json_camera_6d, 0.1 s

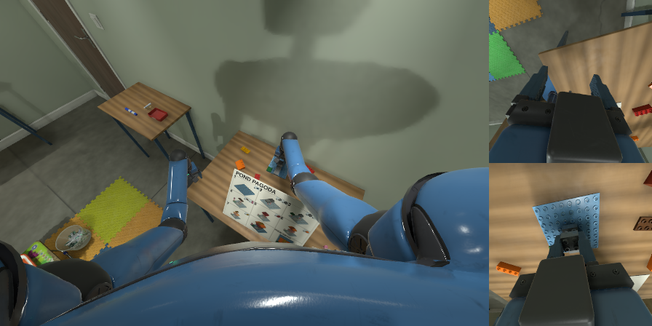R 224 -1 1017, 0 53 85, 88 40 -25, 31. L -289 93 915, 0 53 85, 85 -45 28, 84. Base. Camera 1679, 0 -53 -85
{"right": {"position": [0.224, -0.001, 1.017], "rotation": [0.467, -0.748, 0.471, 0.884, 0.397, -0.246], "gripper": 0.031}, "left": {"position": [-0.289, 0.093, 0.915], "rotation": [-0.531, -0.718, 0.451, 0.848, -0.450, 0.281], "gripper": 0.084}, "base": [0.000, 0.000, 0.000]}

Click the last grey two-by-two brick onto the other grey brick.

{"right": {"position": [0.223, 0.002, 1.021], "rotation": [0.468, -0.752, 0.464, 0.884, 0.400, -0.243], "gripper": 0.018}, "left": {"position": [-0.289, 0.093, 0.915], "rotation": [-0.531, -0.717, 0.452, 0.847, -0.450, 0.281], "gripper": 0.084}, "base": [0.000, 0.000, 0.000]}
